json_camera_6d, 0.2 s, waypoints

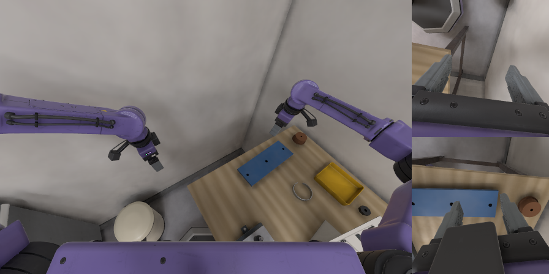R 322 -41 715, -4 53 84, 69 -60 41, 66. L -196 76 601, 4 56 83, -53 -69 49, 92. Base. Head 0 55. Camera 1514, 0 -57 -82
{"right": {"position": [0.322, -0.041, 0.715], "rotation": [-0.724, -0.598, 0.342, 0.688, -0.597, 0.413], "gripper": 0.066}, "left": {"position": [-0.196, 0.076, 0.601], "rotation": [-0.848, 0.459, -0.264, -0.528, -0.692, 0.493], "gripper": 0.092}, "base": [0.000, 0.000, 0.000], "head": [0.000, 0.959]}

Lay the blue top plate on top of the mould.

{"right": {"position": [0.322, -0.041, 0.715], "rotation": [-0.725, -0.598, 0.342, 0.688, -0.597, 0.413], "gripper": 0.066}, "left": {"position": [-0.196, 0.076, 0.602], "rotation": [-0.848, 0.461, -0.260, -0.528, -0.696, 0.487], "gripper": 0.066}, "base": [0.000, 0.000, 0.000], "head": [0.000, 0.958]}
